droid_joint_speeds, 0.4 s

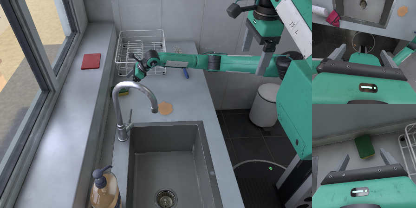R joints 60 42 -42 68 -131 62 -166, 846 -445 883, 69 0 -72, 0 -100 0, 98. L joints 141 21 -86 81 137 -115 74, 420 61 1347, 0 0 -100, 0 -100 0, 110. Torso joints 530. Camera 702 608 1708, -1 -72 -69, -100 3 -2

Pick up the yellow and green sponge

[0.04, -0.18, -0.06, -0.39, -0.03, -0.23, -0.13, 0.07, 0.00, 0.00, 0.00, 0.00, 0.00, 0.00, 0.00, 0.00, 0.000]
